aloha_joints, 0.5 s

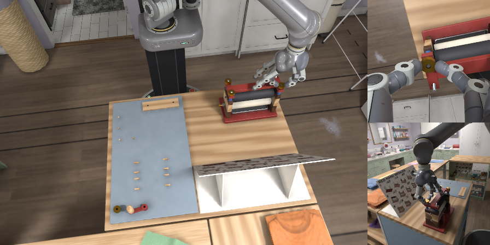R joints -36 34 14 85 -29 73 136, 484 440 204, 0 0 -100, -25 -97 0, 20, tips 0 -23 175, 30 106 172, 0 20 177, -30 101 174. Torso joints 806. Base. Camera 1158 -5 1055, -54 4 -84, 13 99 -4
[-0.631, 0.594, 0.246, 1.486, -0.504, 1.270, 2.381, 0.13, 0.000, -0.023, 0.175, 0.030, 0.106, 0.172, 0.000, 0.020, 0.177, -0.030, 0.101, 0.174, 0.806, 0.000, 0.000, 0.000]

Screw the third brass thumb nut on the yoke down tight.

[-0.631, 0.595, 0.247, 1.485, -0.507, 1.270, 2.376, 0.17, 0.000, -0.027, 0.175, 0.030, 0.105, 0.172, 0.000, 0.024, 0.178, -0.030, 0.100, 0.174, 0.806, 0.000, 0.000, 0.000]
